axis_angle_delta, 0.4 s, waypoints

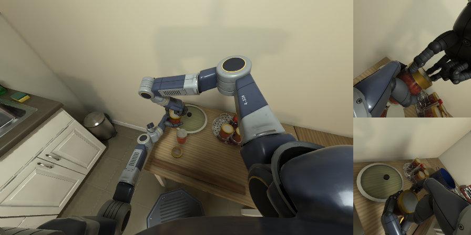R 513 -108 241, -1 1 -100, 1 -100 -1, 63, tips 11 7 124, 25 85 126, 5 85 125, -10 43 56, -22 42 51. L 516 -134 187, -3 -100 -7, -100 3 0, 41, tips 16 -12 123, 20 -71 125, 4 -64 125, -12 -69 121, -27 -80 109. Base. Camera 108 -18 744, 60 -14 -79, -23 -97 0

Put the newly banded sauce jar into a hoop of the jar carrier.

right position: 0.1 -0.2 0.1; rotation: -0.18 -0.21 -0.96 1.1; gripper: 4.7; thumb: 1.7 3.8 -0.8; index: -0.5 -1.7 -0.2; middle: -0.1 -1.6 -0.3; ring: 0.0 0.0 0.0; little: 0.1 0.0 0.0
left position: 0.1 0.2 0.0; rotation: 0.01 -0.09 1.00 1.5; gripper: 4.7; thumb: 0.0 0.4 0.0; index: 0.0 -0.4 0.1; middle: 0.0 -0.4 0.0; ring: 0.0 -0.4 0.0; little: 0.0 -0.3 0.0
base: 0.0 0.0 0.0
